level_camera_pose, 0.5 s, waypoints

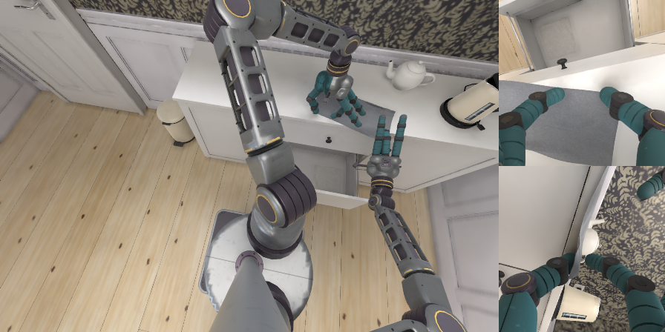R 658 862 503, 26 -1 96, -32 -94 8, 9, tips 0 -20 232, 37 164 206, 0 18 234, -37 161 210. L 380 837 626, 13 98 -13, -88 17 44, 60, tips 0 46 232, 37 -162 209, 0 -42 235, -37 -163 208. Camera 1734, 0 93 37, 100 0 0
R664716376526499596468406508009t500500500i500500500m500500500r500500500 L595709407513598487412517544060t500500500i500500500m500500500r500500500

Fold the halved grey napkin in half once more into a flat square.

R665717376526499596468406508000t500509500i500500501m500493500r500503497 L595708407513598487412517544062t500502501i500497497r500498499
